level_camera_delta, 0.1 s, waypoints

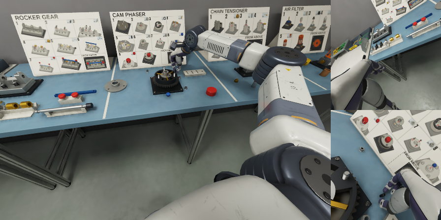R 61 362 680, 1 100 0, -54 1 84, 8, tips 15 30 125, 16 62 125, 6 44 74, -9 40 66, -21 39 60. L -522 220 17, 0 100 0, 51 0 -86, 96, tips 15 12 123, 21 -106 124, 4 -106 125, -13 -107 122, -28 -104 102. Base. Head -31 46. Camera 384, 0 72 70, 100 0 0

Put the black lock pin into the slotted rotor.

R500499500500500500499t500503500i500498500m501499501r500500499l500500499 L501500500 E502500
